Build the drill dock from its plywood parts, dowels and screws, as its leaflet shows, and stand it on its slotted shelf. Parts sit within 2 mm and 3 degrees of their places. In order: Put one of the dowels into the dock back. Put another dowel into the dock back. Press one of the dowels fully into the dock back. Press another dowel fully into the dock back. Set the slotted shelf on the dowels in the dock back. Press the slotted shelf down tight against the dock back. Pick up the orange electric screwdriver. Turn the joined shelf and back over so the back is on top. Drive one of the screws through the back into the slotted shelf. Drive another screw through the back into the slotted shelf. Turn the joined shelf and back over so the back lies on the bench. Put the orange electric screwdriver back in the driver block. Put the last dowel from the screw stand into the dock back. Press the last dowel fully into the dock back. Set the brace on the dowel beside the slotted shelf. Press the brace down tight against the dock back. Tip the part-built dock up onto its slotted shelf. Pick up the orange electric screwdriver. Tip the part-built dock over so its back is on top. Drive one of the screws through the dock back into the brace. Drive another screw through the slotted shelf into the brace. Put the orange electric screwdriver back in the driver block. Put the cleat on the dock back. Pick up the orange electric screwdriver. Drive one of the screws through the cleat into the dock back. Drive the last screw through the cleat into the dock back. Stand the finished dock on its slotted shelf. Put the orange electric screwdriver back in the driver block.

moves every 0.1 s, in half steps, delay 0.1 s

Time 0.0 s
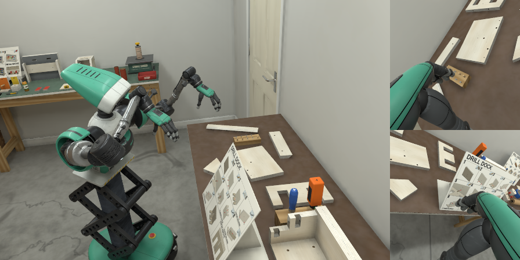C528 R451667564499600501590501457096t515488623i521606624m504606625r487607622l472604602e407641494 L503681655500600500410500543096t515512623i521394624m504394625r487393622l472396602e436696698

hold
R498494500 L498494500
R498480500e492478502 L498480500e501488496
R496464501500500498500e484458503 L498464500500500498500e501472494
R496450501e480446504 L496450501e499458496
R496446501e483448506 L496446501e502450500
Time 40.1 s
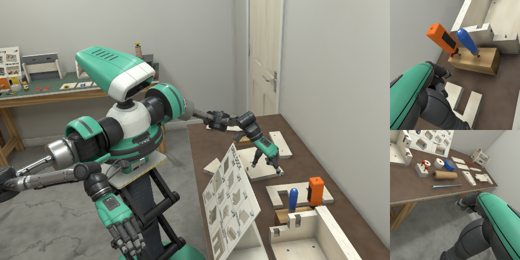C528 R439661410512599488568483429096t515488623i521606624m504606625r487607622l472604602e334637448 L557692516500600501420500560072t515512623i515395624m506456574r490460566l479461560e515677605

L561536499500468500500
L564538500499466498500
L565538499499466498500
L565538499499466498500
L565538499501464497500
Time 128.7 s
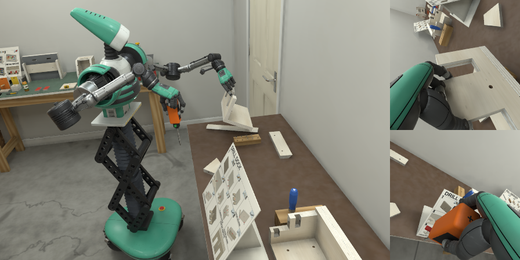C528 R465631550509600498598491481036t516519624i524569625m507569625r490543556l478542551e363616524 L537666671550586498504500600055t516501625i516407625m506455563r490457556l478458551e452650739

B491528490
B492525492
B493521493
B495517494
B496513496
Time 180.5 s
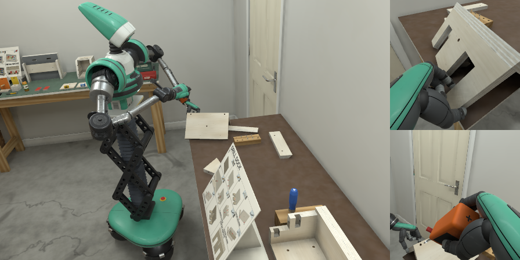C528 R469656652507571570582456537036t515518624i524569625m505569625r490543556l478542551e385646553 L478730716490582444402501517020t515477624i515428625m506456567r490460559l479460554e419634796

L502500500
Lm500499498r500499499l500499498
hold
hold
R505512508 Lr499499499
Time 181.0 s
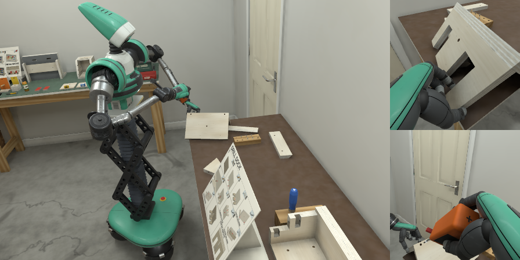C528 R469656652507571570582456537036t513518624i524569625m507569625r490543556l478542551e385646553 L478730716490582444402501517020t515477624i515428625m506455563r490459557l478459551e419634796

R508526517
R509536527
R507536533t506537488i498483495
R505530530
R502522520
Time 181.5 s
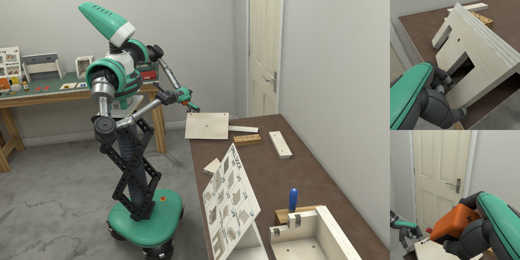C528 R471663658506571570582456537036t513518624i524569625m507569625r490543556l478542551e388653557 L478730716491582444402501517021t515477624i515428625m506455563r490458556l478458551e419634796

R499512510
hold
hold
hold
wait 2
R504498498t506537488m498482493
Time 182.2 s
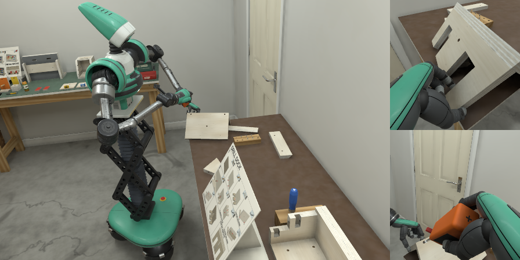C528 R471667660507571570582456537036t514518624i524569625m507569625r490543556l478542551e389656559 L478730716491582444402501517021t515477624i515428625m506455563r490458556l478458551e419634796

hold
hold
hold
R503502506
R505508510500500498500
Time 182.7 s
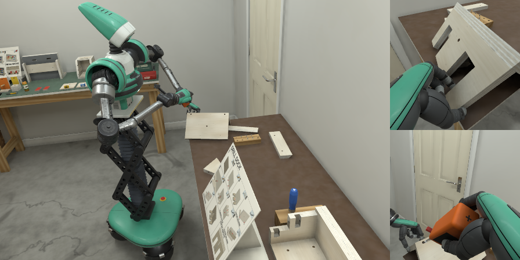C528 R472667660507571570582456537036t516518624i524569625m506569625r490543556l478542551e389656559 L478730716491582444402501517021t515477624i515428625m506455563r490458556l478458551e419634796

R505508512
R505508510
hold
hold
hold
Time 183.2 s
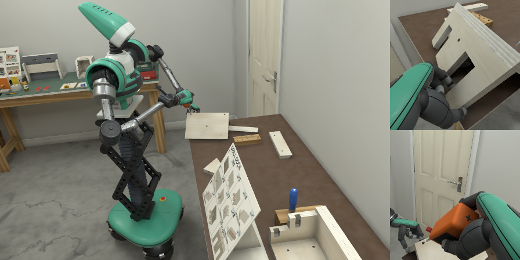C528 R473669663507571570582455537036t516518624i524569625m506569625r490543556l478542551e390659561 L478730716491582444402501517021t515477624i515428625m506455563r490458556l478458551e419634796

R500500502
R501504506
R501506508
R501506506
R501506506
R501504506
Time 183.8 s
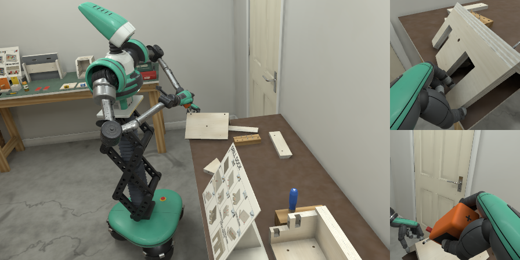C528 R473671664507571570582455537036t516518624i524569625m506569625r490543556l478542551e391660562 L478730716490582444402501517021t515477624i515428625m506455563r490458556l478458551e419634796

hold
R500500500
hold
hold
R500502504
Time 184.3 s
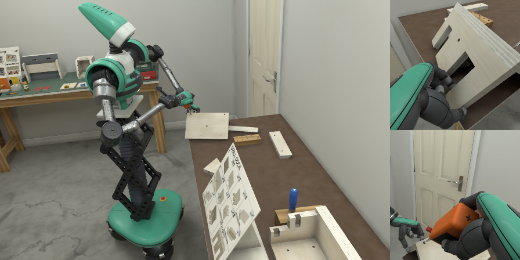C528 R473672665507571570582455537036t516518624i524569625m506569625r490543556l478542551e391661563 L478730716491582444402501517021t515477624i515428625m506455563r490458556l478458551e419634796

R501508510
R501512512
R501510510
R501508506
R501508506
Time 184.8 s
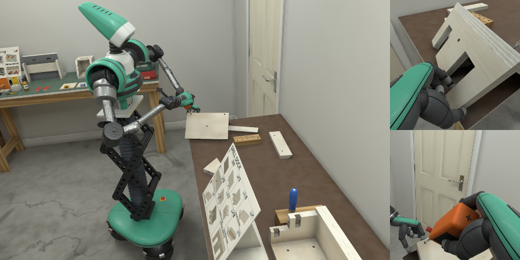C528 R474674667507571570582455537036t516518624i524569625m506569625r490543556l478542551e391663565 L478730716491582444402501517021t515477624i515428625m506455563r490458556l478458551e419634796

R501510510 L500500498
R501512512
R501512512498500502500
hold
R499512512
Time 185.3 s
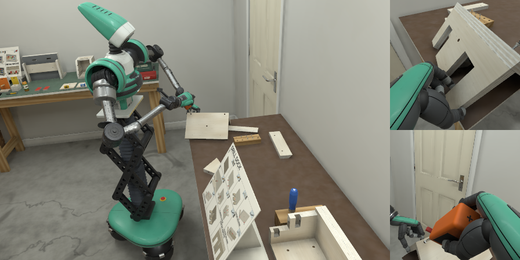C528 R474674667507571570581455537036t515518624i524569625m506569625r490543556l478542551e392664566 L478730716491582444401501517020t514477624i514428625m506455563r490458556l478458551e419634796

hold
hold
hold
hold
R501512510
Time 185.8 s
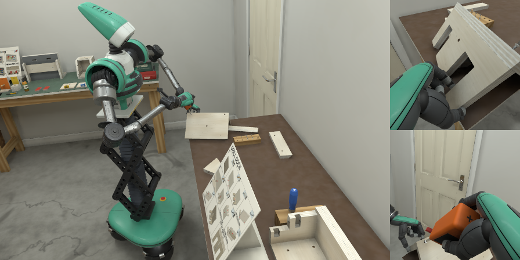C528 R474674668507571570581455537036t515518624i524569625m506569625r490543556l478542551e392664566 L478730716491582444401501517020t514477624i514428625m506455563r490458556l478458551e419634796

hold
hold
hold
hold
R499512510
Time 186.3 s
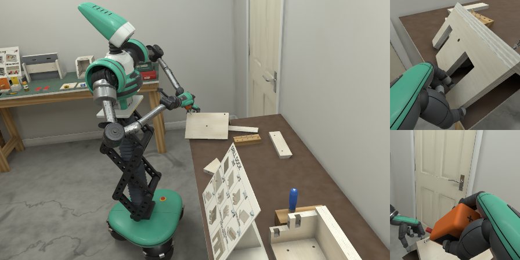C528 R474675668507571570581455537036t514518624i524569625m506569625r490543556l478542551e392664566 L478730716491582444401501517020t514477624i514428625m506455563r490458556l478458551e419634796

hold
hold
hold
Rt508537488i497483495
R501510510
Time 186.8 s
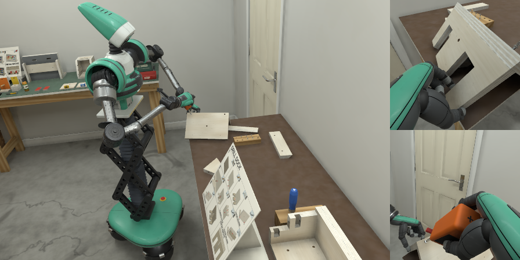C528 R474675668507571570581455537036t513518624i524568625m506569625r490543556l478542551e392665566 L478730716491582444401501517020t514477624i514428625m506455563r490458556l478458551e419634796

hold
R501512508
Rt509538488
hold
R499512510
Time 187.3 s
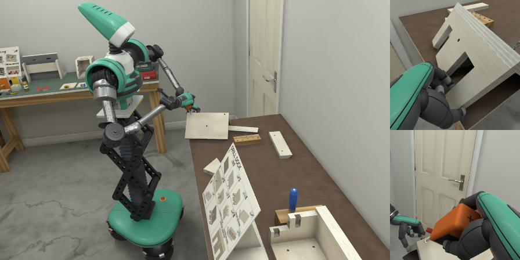C528 R474675668507571570581455537036t514518624i523569625m506569625r490543556l478542551e392665566 L478730716491582444401501517020t514477624i514428625m506455563r490458556l478458551e419634796

hold
hold
hold
R501512510
hold
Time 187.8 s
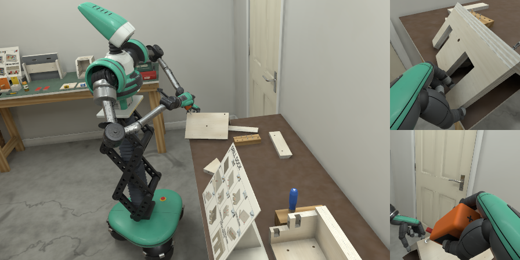C528 R474675668507571570581455537036t514518624i523569625m506569625r490543556l478542551e392665566 L478730716491582444401501517020t514477624i514428625m506455563r490458556l478458551e419634796

hold
hold
hold
R501512510
hold
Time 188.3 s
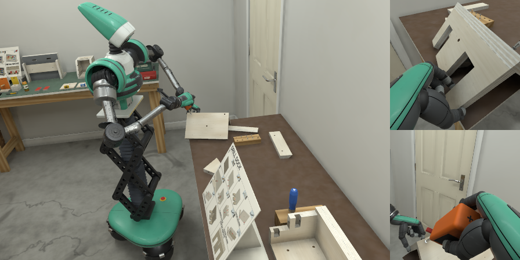C528 R474675669507571570581455537036t514518624i523569625m506569625r490543556l478542551e392665567 L478730716491582444401501517020t513477624i514428625m506455563r490458556l478458551e419634796

hold
hold
Rt509538487
hold
hold
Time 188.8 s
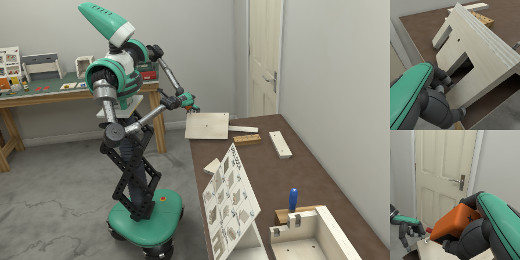C528 R474676669507571570581455537036t515518624i523569625m506569625r490543556l478542551e392665567 L478730716491582444401501517020t513477624i514428625m506455563r490458556l478458551e419634796

hold
hold
hold
hold
R501512510
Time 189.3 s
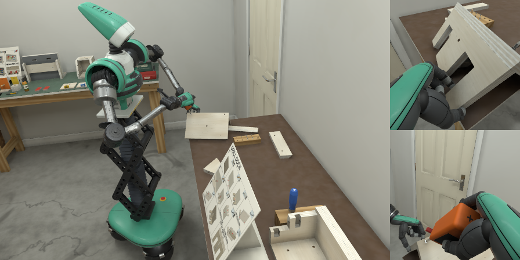C528 R474676669507571570581455537036t515518624i523569625m506569625r490543556l478542551e392665567 L478730716491582444401501517020t513477624i514428625m506455563r490458556l478458551e419634796

hold
R499514510
R499514512
hold
hold
